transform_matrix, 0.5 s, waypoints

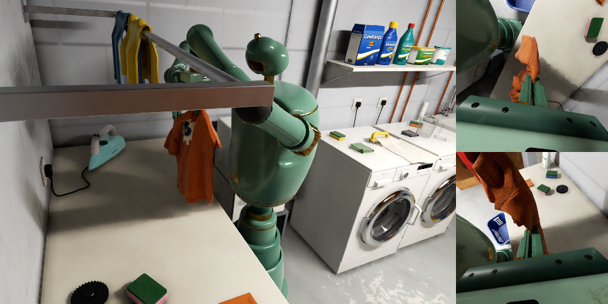R 379 -77 1221, 17 76 -62, 98 -18 6, 3. L 355 75 1321, 0 0 -100, 95 32 0, 5. Base. Camera 686 967 1638, -41 -80 -44, -91 41 9
right matrix: 0.067 0.983 0.172 0.379 0.623 -0.176 0.762 -0.077 0.779 0.056 -0.624 1.221; gripper: 0.003
left matrix: -0.319 0.948 -0.003 0.355 0.948 0.319 0.004 0.075 0.005 -0.002 -1.000 1.321; gripper: 0.005
base: 0.000 0.000 0.000

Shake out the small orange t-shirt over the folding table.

right matrix: 0.047 0.996 0.079 0.358 0.795 -0.085 0.601 -0.099 0.605 0.035 -0.795 1.261
left matrix: -0.162 0.987 -0.002 0.346 0.987 0.162 0.005 0.078 0.005 -0.002 -1.000 1.312; gripper: 0.004
